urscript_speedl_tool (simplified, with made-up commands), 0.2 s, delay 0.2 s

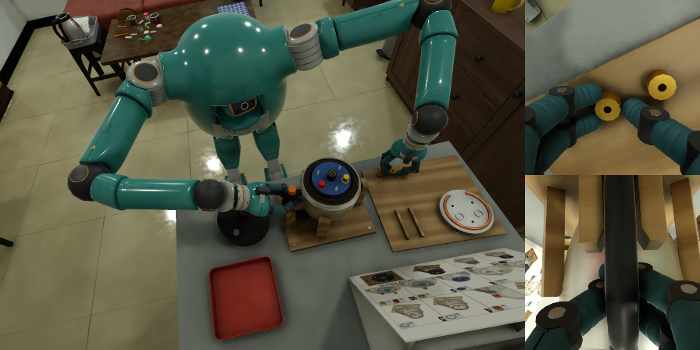R 15 654 323, 83 54 15, -18 0 98, 0, tips 0 13 137, 12 -1 141, -12 -4 141. L 335 758 466, -5 100 3, 92 6 -38, 15, tips 0 16 146, 12 -16 146, -12 -16 146. Base. Camera 784, -9 84 53, 99 11 0

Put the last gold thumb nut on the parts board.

right: speedl(in_tool([0.000, 0.000, 0.000, 0.00, 0.00, 0.00]), a=5)
right: rq_move(255)
right: set_thumb([0.000, 0.000, 0.000])
right: set_index([0.000, 0.000, 0.000])
right: set_middle([0.000, 0.000, 0.000])
left: speedl(in_tool([0.000, -0.003, -0.049, 0.00, 0.00, 0.00]), a=5)
left: rq_move(217)
left: set_thumb([0.000, 0.007, -0.005])
left: set_index([0.000, -0.005, 0.000])
left: set_middle([0.000, -0.009, 0.000])
set_base([0.000, 0.000, 0.00])
